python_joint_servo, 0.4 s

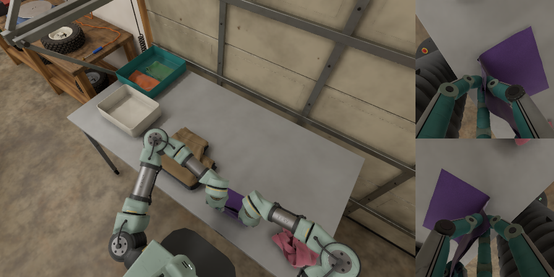R joints 119 23 -111 119 -98 83 60, 406 -69 931, 5 1 -100, -99 -10 -5, 0, tips 0 -12 147, 4 3 149, -6 3 149. L joints 112 26 -103 124 -107 92 74, 388 79 919, 6 1 -100, 99 11 6, 3, tips 0 6 149, 9 -7 148, -8 -8 148. Torso joints 271. Base. Camera 86 -95 1959, 45 33 -83, 59 -81 0
right.servo_j([2.069, 0.406, -1.935, 2.083, -1.706, 1.445, 1.040])
right.gripper.move(0.000)
right.move_thumb(0.000, -0.012, 0.147)
right.move_index(0.004, 0.003, 0.149)
right.move_middle(-0.006, 0.003, 0.149)
left.servo_j([1.947, 0.452, -1.805, 2.166, -1.866, 1.612, 1.289])
left.gripper.move(0.003)
left.move_thumb(0.000, 0.006, 0.149)
left.move_index(0.009, -0.007, 0.148)
left.move_middle(-0.008, -0.008, 0.148)
torso.move(0.271)
base.move(0.000, 0.000, 0.000)

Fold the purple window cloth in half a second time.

right.servo_j([2.062, 0.400, -1.936, 2.051, -1.685, 1.456, 1.003])
right.gripper.move(0.003)
right.move_thumb(0.000, -0.001, 0.142)
right.move_index(-0.012, -0.007, 0.138)
right.move_middle(0.011, -0.006, 0.138)
left.servo_j([1.940, 0.453, -1.807, 2.135, -1.847, 1.613, 1.253])
left.gripper.move(0.000)
left.move_thumb(0.000, -0.010, 0.141)
left.move_index(-0.005, 0.003, 0.140)
left.move_middle(0.005, 0.003, 0.139)
